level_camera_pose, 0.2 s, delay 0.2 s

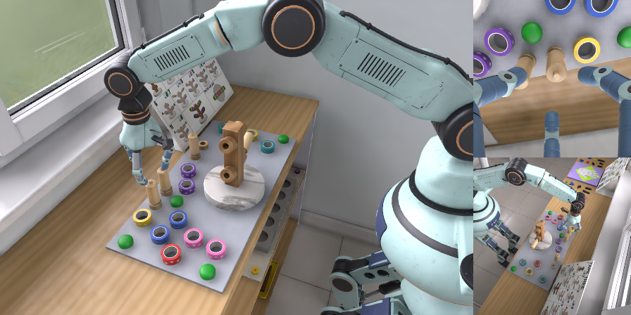R -222 574 660, 1 100 0, -92 1 -40, 62, tips 0 -39 146, 34 20 147, -34 19 147. Base. Camera 708, 0 63 78, 100 1 0
R444643415501600500408501460062t500500500i500500500m500500500 B500500500

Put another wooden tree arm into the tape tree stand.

R444643413501600500409501460062i500501500
